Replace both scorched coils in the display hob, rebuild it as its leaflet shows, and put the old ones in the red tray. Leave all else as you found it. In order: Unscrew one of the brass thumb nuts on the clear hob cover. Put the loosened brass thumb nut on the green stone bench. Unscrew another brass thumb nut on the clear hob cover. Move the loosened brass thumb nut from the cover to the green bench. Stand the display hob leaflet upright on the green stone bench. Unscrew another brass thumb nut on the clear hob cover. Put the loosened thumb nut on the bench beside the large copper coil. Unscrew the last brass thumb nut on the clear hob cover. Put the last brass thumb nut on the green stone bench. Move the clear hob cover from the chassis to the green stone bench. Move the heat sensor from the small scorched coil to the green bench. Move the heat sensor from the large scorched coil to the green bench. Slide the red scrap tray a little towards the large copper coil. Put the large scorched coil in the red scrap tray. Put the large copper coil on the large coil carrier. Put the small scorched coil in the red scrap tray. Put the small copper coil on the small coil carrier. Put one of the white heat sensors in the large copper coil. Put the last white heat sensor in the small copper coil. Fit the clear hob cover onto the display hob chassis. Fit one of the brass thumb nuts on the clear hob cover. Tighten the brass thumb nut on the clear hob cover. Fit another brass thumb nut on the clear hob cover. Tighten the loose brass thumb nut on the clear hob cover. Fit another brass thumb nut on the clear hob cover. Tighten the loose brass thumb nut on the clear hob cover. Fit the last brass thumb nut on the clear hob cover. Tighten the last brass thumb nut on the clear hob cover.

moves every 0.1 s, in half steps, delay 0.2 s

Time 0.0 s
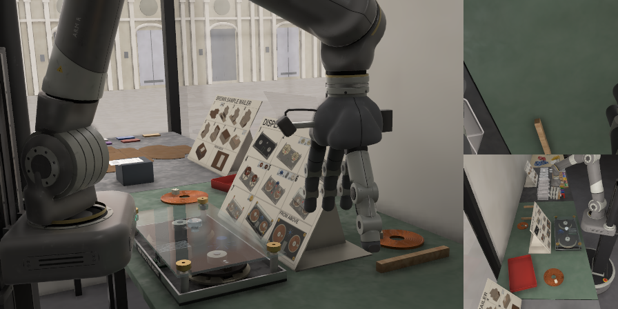C510 R540553437500600500487500599152t500408676i530590678m500590678r470590678e455445469

hold
R500496500
R500488500e500488500
R500476500e500474500
R500464500e500464500
R500454500e497460501
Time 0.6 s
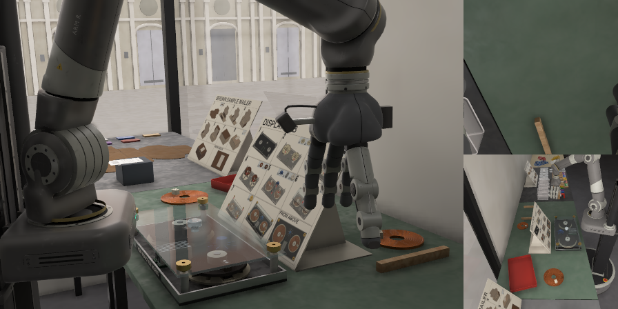C510 R540550437500600500487500599152t500408676i530590678m500590678r470590678e455443469

R500450500e497458501
R500454500e499458502
R500460500e500460500
R500460500e500460500
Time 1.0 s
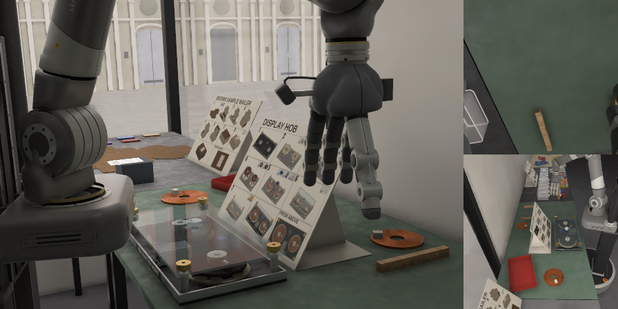C510 R540540437500600500487500599152t500408676i530590678m500590678r470590678e454434469

R500460500e500460500
R500462500e500460500
R500462500e501460498
R500460500e500460500
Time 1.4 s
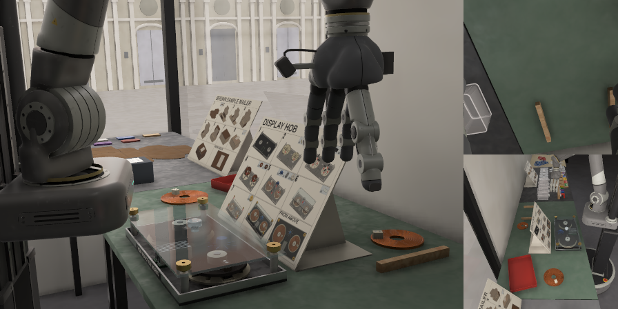C510 R540531437500600500487500599152t500408676i530590678m500590678r470590678e454425469

R500460500e500460500
R500460500e500460500
R500460500e500460500
R500460500e500460500
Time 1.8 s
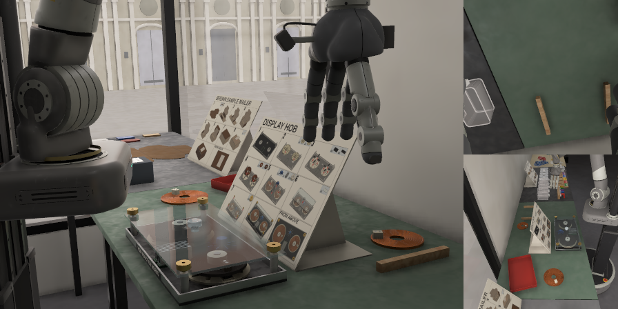C510 R540522437500600500487500599152t500408676i530590678m500590678r470590678e454416469

R500462500e500460500
R500464500e500460500
R500472500e504462497
R500486500e503476499
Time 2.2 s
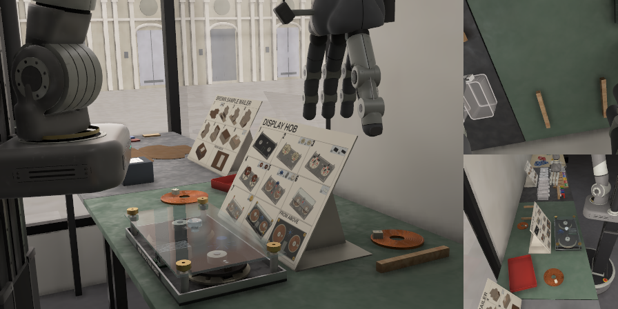C510 R540514437500600500487500599152t500408676i530590678m500590678r470590678e454407469

R500496500
hold
hold
hold
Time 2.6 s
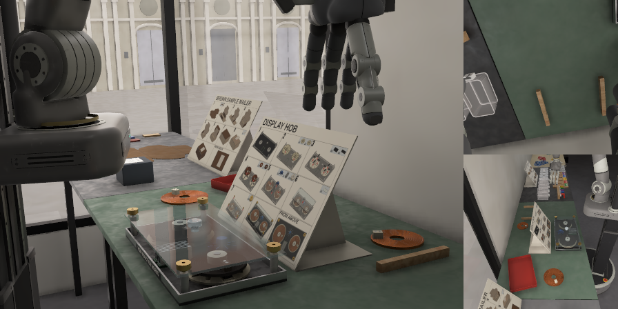C510 R540512437500600500487500599152t500408676i530590678m500590678r470590678e455404469

hold
Ri500502499r500502499
Ri500510495r500510495
Ri500520490r500520490
Ri500523487r500523487
Ri500523484r500523484
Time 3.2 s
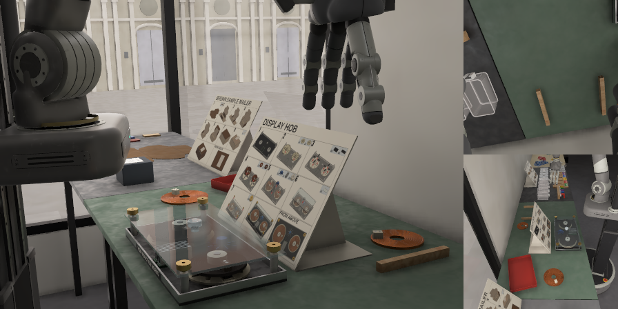C510 R540512437500600500487500599152t500408676i530600674m500590678r470600674e455404469

Ri500515488r500515488
Ri500510492r500510492
Ri500504497r500504497
hold
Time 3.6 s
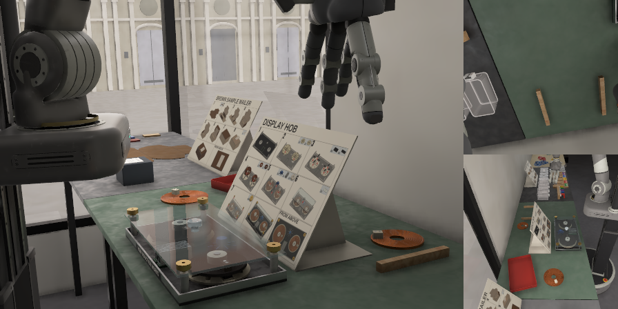C510 R540512437500600500487500599152t500407676i530622659m500590678r470622659e455404469

B497500501
B488500505
B476500511
B463499516
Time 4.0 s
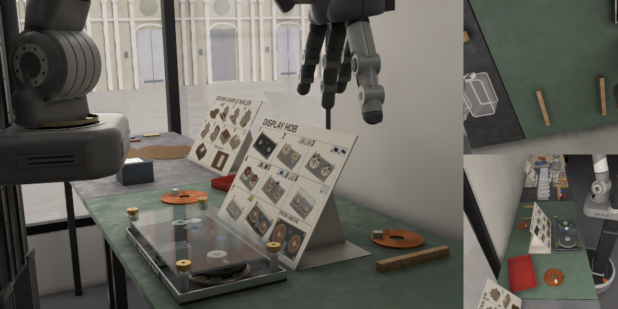C510 R540512437500600500487500599152t500407676i530625657m500590678r470625657e453404468

B452499521
B445499523
B441499525
B441499525
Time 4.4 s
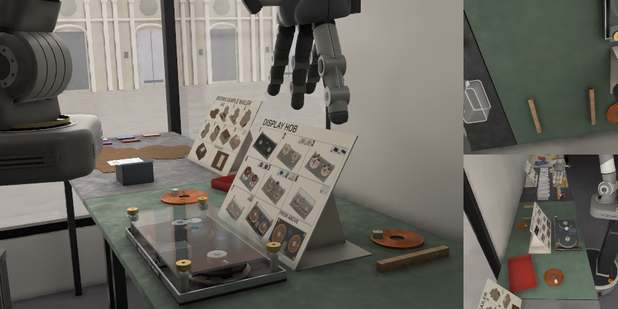C510 R521512442500600500481500598152t500407676i530625657m500590678r470625657e434404468

R499500502 B443499525
B450499522
B459499518
R505502498 B471499512
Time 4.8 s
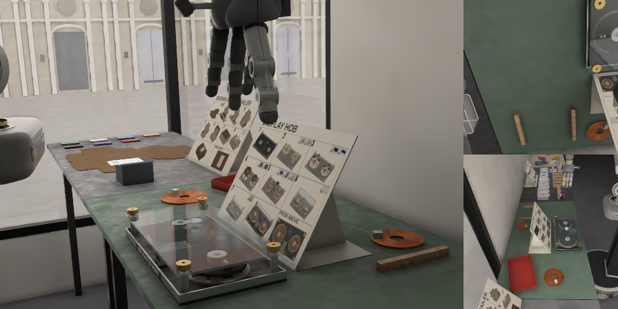C510 R500512446500600500474500597152t500407676i530625657m500590678r470625657e410404466

B485500506
hold
hold
hold
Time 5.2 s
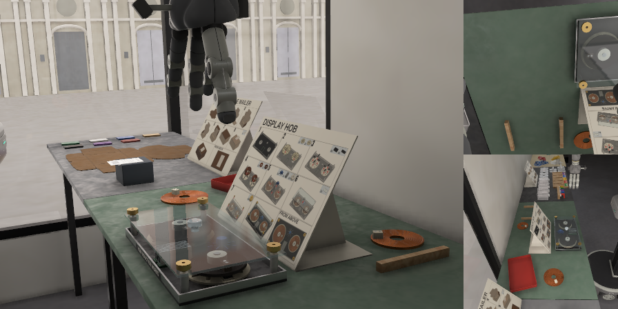C510 R491512447500600500471500596152t500407676i530625657m500590678r470625657e402404465

hold
R496504503500514500500t500504500m500496500
R497512505500532500500t500512500m500488500
R496518509500552500500t500511500m500489500
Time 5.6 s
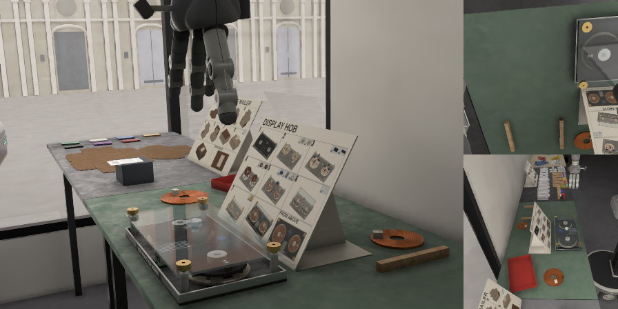C510 R491512447500600500473500596152t500408676i530625657m500590678r470625657e402404465

R493522510500566500500t500510499m500490499
R491526513500578500500t500508499m500490499
R491528513500588500500t500507500m500489500
R490530515500590500500t500507500m500488500
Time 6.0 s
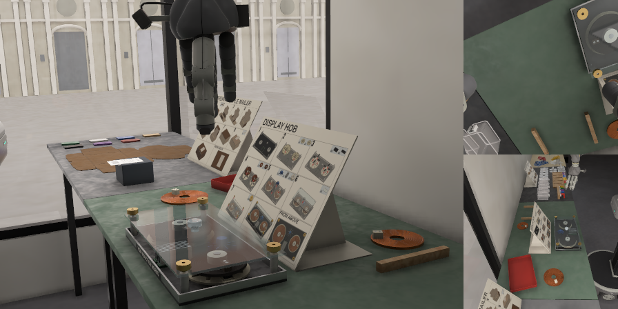C510 R490516449500600500516500599131t500421676i530625657m500575678r470625657e403404466

R490528515500588500500t500507500m500488500
R490528515500588500500t500507500m500488500
R491528513501588498500t500508499m500488500
R491528513501588498500t500508499m500488500
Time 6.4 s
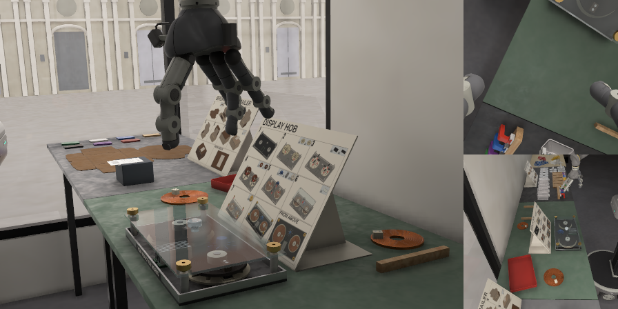C510 R488523453500600500576500565108t500429676i530625657m500560678r470625657e404404469

R490528515500590500500t500509500m500488500
R490530515500592500500t500509500m500488500
R490530515500592500500t500510500m500488500
R490530515500592500500t500510500m500488500
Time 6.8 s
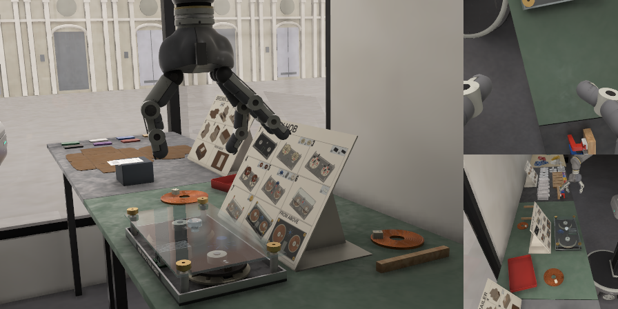C510 R486529456500600500600500501084t500438676i530625657m500546678r470625657e406405471

R490530515500592500500t500510500m500488500
R490530515500594500500t500512500m500495500
R490532515500594500500t500512500m500496500
R489532517498594499500t500512500
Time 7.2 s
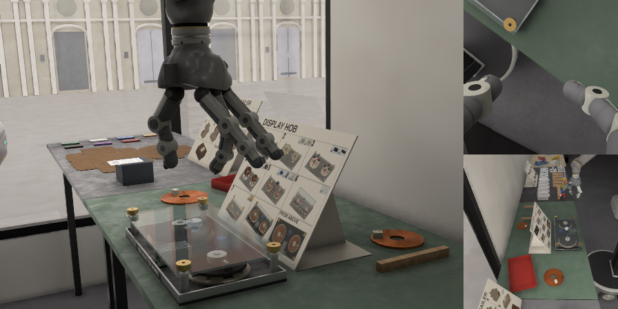C510 R484536459500600500576500434058t500450676i530625657m500531678r470625657e408406475

R489532517498598499500t500512500m500498500
R489532517501600498500t500501500m500498500
R490532515501602498500t500507498i500497503m500486496r500497503
R490532515500602500500t500504500i500500499m500499500r500500499
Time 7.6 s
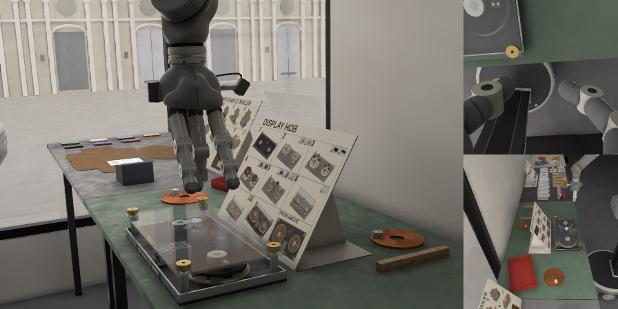C510 R482544463500600500510500400042t500463676i530625657m500529678r470625657e411408481

R489534517500600500500t500505500m500503501
R489534519500602500500t500501500i500501499m500505501r500501499
R489534517498602499500t500502500i500505496m500503500r500505496
R490532515498602499500t500502500i500505496m500502500r500505496
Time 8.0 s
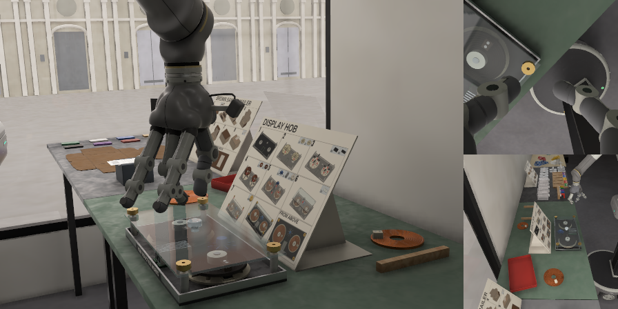C510 R479551467500600500436500423036t500467676i530621660m500526678r470621660e415411489

R489532517500602500500i500502498r500502498
R489534517500602500500
R490534515498600499500i500501499r500501499
R489532517500598500500i500503497r500503497
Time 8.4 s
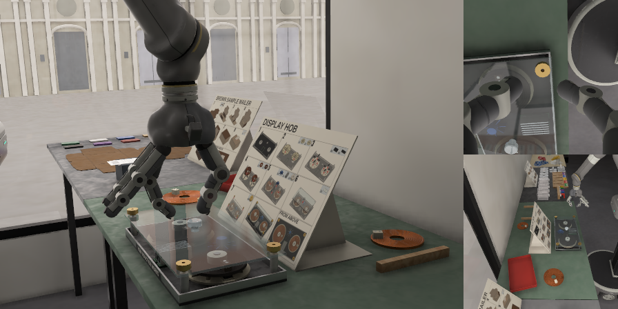C510 R477560471500600500400500503036t500469676i530623659m500528678r470623659e419416500

R488532514500590500500e510544574
R490534511500578500500e510562594
R495534511501556498500e511566588
R499532506499534497500e511556563
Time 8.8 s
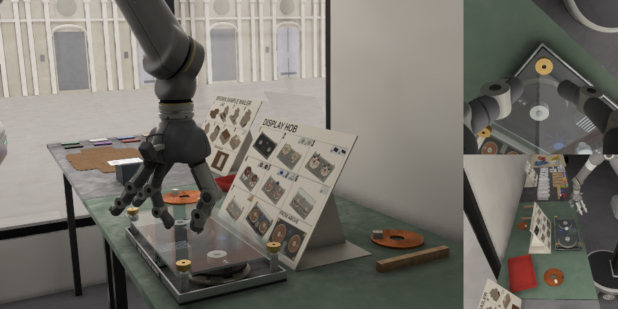C510 R475566474499600500421500561036t500469676i530623659m500528678r470623659e421427517

R499522502500516500500e509538536
R498510499
R498502499500500500500
hold
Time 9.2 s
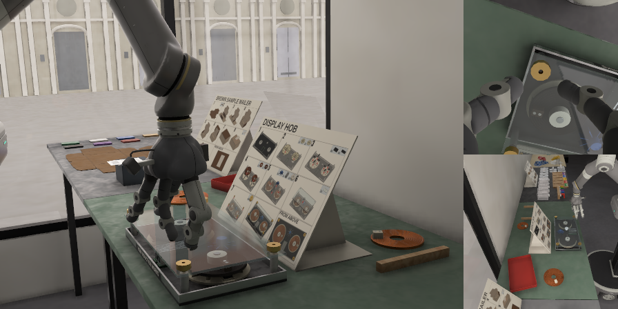C510 R475572475500600500437500578036t500469676i530622659m500528678r470622659e423436527

hold
R502516501e509520513
R504532502500498500500e516540526
R504538502e520538519
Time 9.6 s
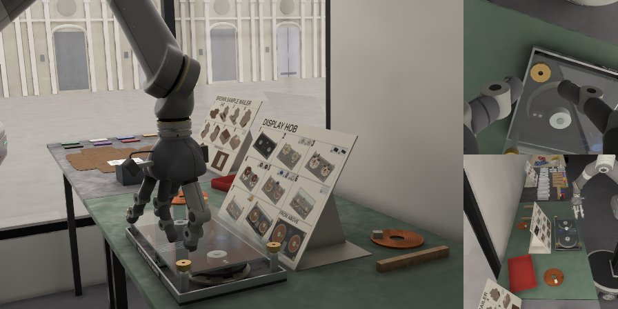C510 R474572475500600500437500578036t500469676i530622659m500528678r470622659e424438528

R501534503e517526506
R498528499e514518503
R498522499
R500512500
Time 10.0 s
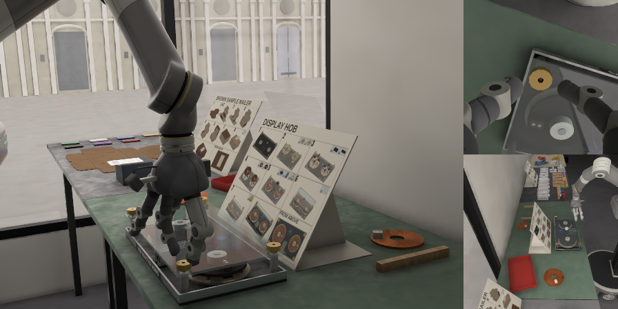C510 R475580475500600500437500578036t500469676i530622659m500528678r470622659e428444531

hold
hold
R500500500
Rt500503500i500502498m500497500r500502498
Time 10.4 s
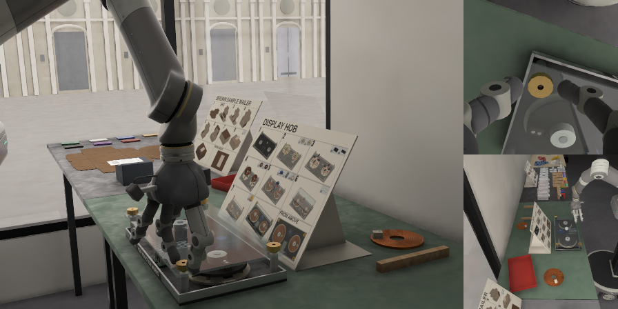C510 R475582475500600500437500577036t500469676i530622659m500528678r470622659e429445531

Rt500504500m500496500
Rt500504500m500496500
Rt500504500i500503497m500496500r500503497
Rt500504500m500496500
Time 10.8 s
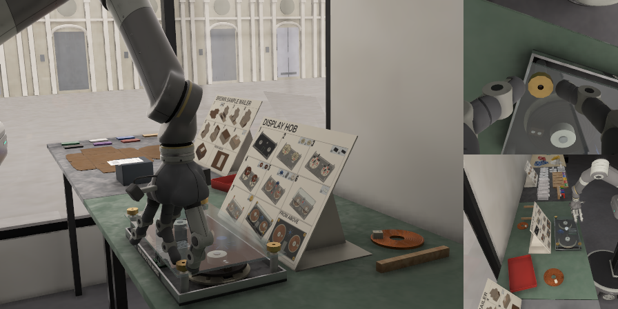C510 R475582475500600500437500577029t500472675i530621660m500525678r470621660e429445531

Rt500504500m500496500
Rt500499500m500499500
Rt500503499i500502498m500494498r500502498
Rt500507498i500498501m500488496r500498501
Rt500509497i500495504m500485495r500495504
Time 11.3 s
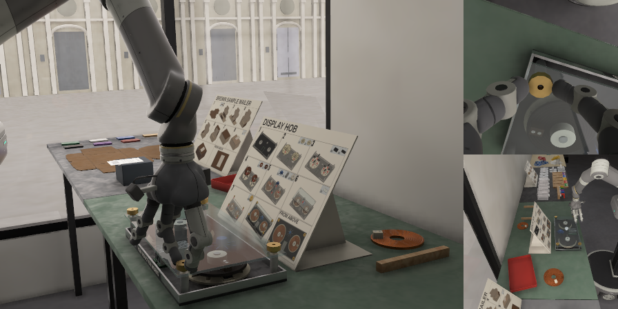C510 R475582475500600500437500577022t500476675i530620661m500521678r470620661e429445531

R501500498500492500500i500494505r500494505
R501500498500452500500t500510497i500495503m500485495r500495503
R501500498500412500500i500496502r500496502
R501500498500394500500t500509497i500496502r500496502
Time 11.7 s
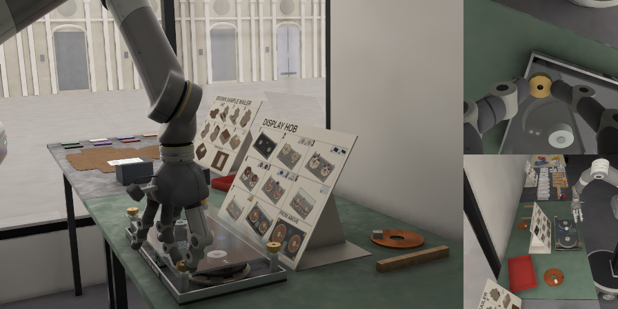C510 R475582475500600500425500566020t500477675i530612668m500520677r470611668e429444529

R500500500500390500500i500492505r500492505
R500500500500390500500i500492505r500492505
R500500500500390500500i500492504r500492504
R500500500500390500500
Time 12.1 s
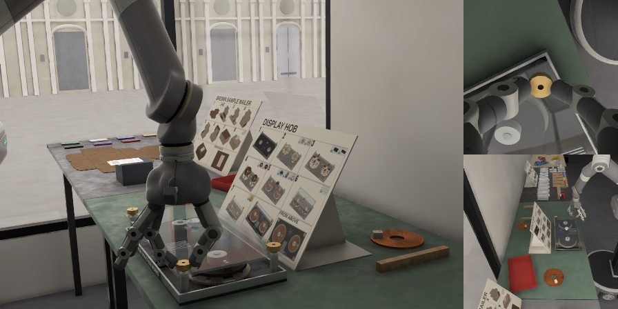C510 R475582475500600500401500489020t500478675i530603673m500521678r470603673e431435518

R500500500500392500500i500497501r500497501
R500500500500392500500i500496502r500496502
R500500500500392500500
R500500500502390501500
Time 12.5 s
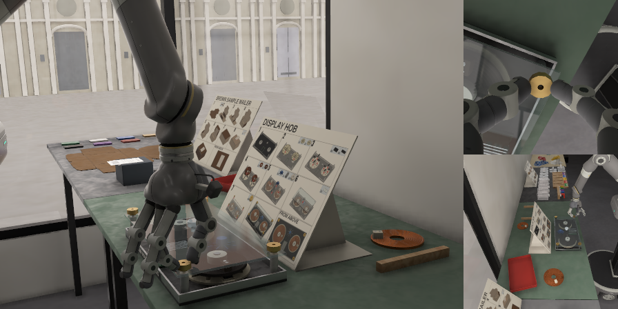C510 R475582475501600500443500418020t500478675i530598675m500520678r470598675e432429506

R500500500502390501500
R500500500500392500500
R500500500500392500500
R500500500500392500500
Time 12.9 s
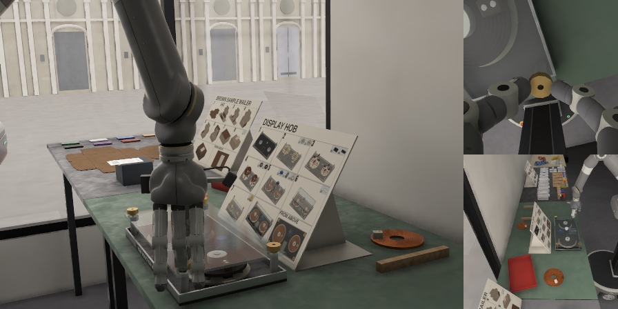C510 R475582475500600500524500403019t500478675i530595676m500520678r470595676e434425494

R500500500500392500500
R500500500500392500500
R500500500499390502500
R500500500499392502500
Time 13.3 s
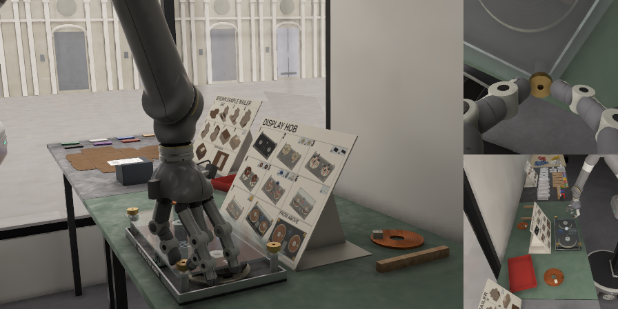C510 R475582475501600500593499464019t500478675i530595676m500520678r470595676e434423484

R500500500500392500500
R500498500502392501500
R500500500502392501500
R500500500500392500500
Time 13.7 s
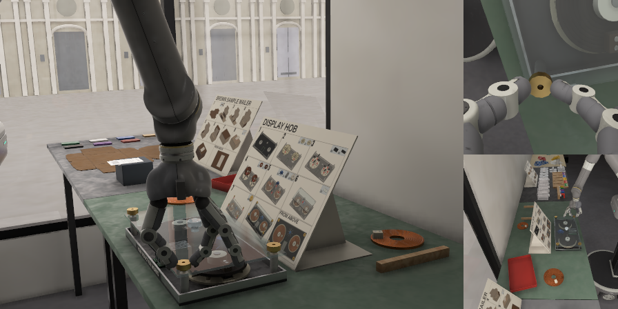C510 R475582475500600500589500546019t500478675i530595676m500520678r470595676e435423475

R499500502500390500500
R498500499500392500500
R498500499500392500500
R498500499500392500500
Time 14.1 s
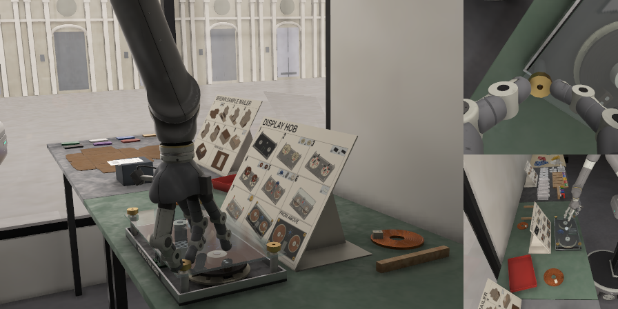C510 R475582475500600500534500594019t500478675i530595676m500520678r470595676e435423466

R500500500500392500500
R500500500500390500500
R500500500500390500500
R500500500500392500500
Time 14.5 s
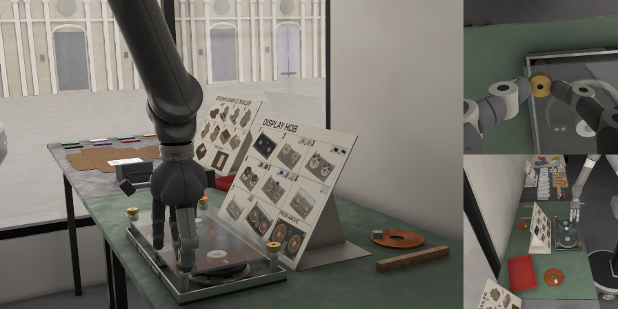C510 R475582475500600500451500587019t500478675i530595676m500520678r470595676e435424458

R501500498500400500500
R501500498500440500500
R501500498500480500500
Ri500499500m500484494r500499500
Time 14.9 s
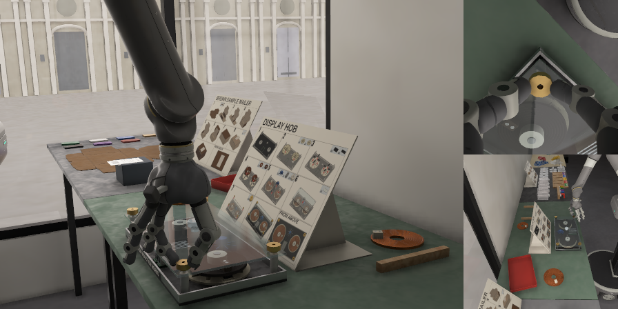C510 R475582475500600500407500536019t500478675i530595676m500520678r470595676e435426450

hold
Rt500507498m500488496
R500500500500504500500t500502500i500501500m500496499r500501500
R500500500500508500500t500499500m500501500
R501500498500518500500t500498500m500502500
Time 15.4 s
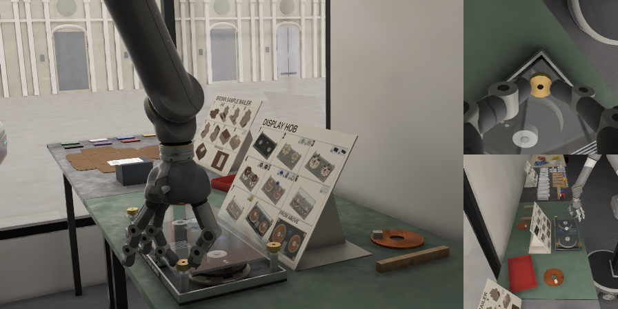C510 R475582475500600500406500535019t500478675i530594676m500520678r470594676e435426450

R500500500500532500500t500497500m500503500
R500500500500556500500t500497500
R500500500500580500500
R500500500500596500500
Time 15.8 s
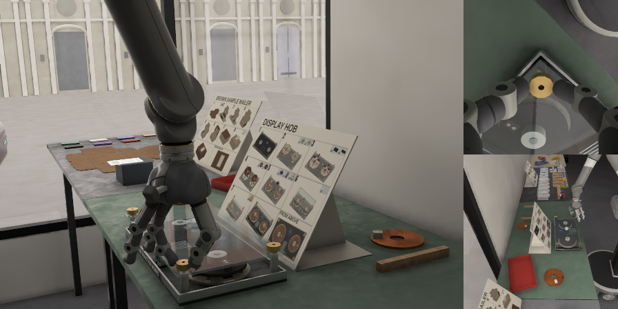C510 R475582475500600500419500559026t500474675i530595676m500524678r470595676e435425453

R500500500500604500500
R499500502500608500500t500499500i500513493m500502500r500513493
R499500502500608500500i500520488r500520488
R500500500500608500500t500498500i500520487r500520487
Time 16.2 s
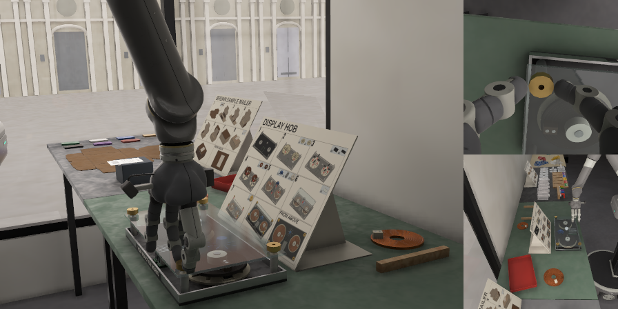C510 R475582475500600500475500597028t500473675i530596676m500524678r470596676e435423461

R500498500500608500500i500515489r500515489
R500498500500606500500i500511492r500511492
R500500500500606500500
R500502500500608500500i500504497r500504497
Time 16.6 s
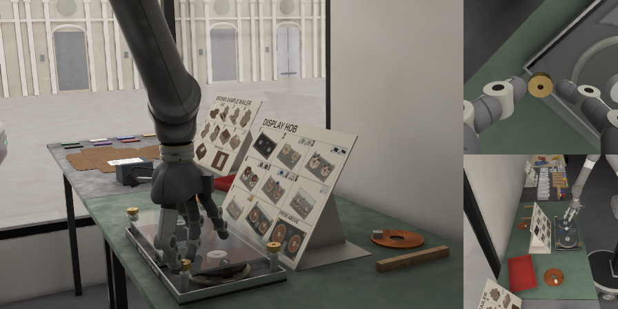C510 R475582475500600500556500583031t500472675i530619662m500526678r470619662e435422469

R500500500500608500500
R498500499500608500500
R498500499500606500500
R499500502500606500500
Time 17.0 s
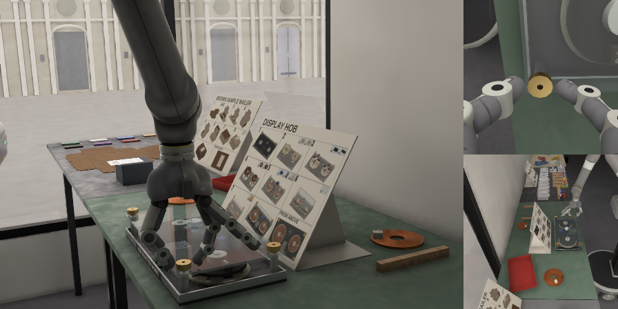C510 R475582475500600500599500513031t500471675i530624657m500526678r470624657e435423477

R499500502500606500500
R500500500500606500500
R500500500500606500500
R500500500500608500500
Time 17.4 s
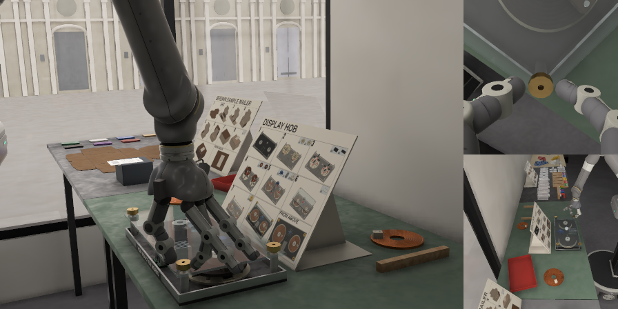C510 R475582475500600500576500435031t500471675i530624658m500526678r470624658e434423486

R500502500500606500500e495514555
R500502500500606500500
R500500500498606499500
R500500500498606499500
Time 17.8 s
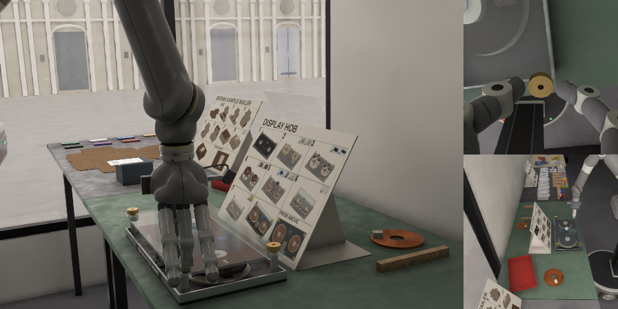C510 R475582475500600501492501400032t500471675i530624658m500526678r470624658e433426498

R500500500500606500500
R500500500500606500500
R500500500500608500500
R500500500500608500500
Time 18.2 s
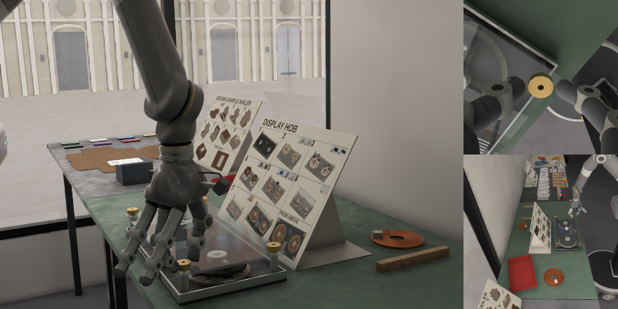C510 R475582475500600500427500432032t500471675i530624658m500526678r470624658e432431510

R500502500500606500500
R500502500500606500500
R500502500499608502500
R500502500499606502500e493536546
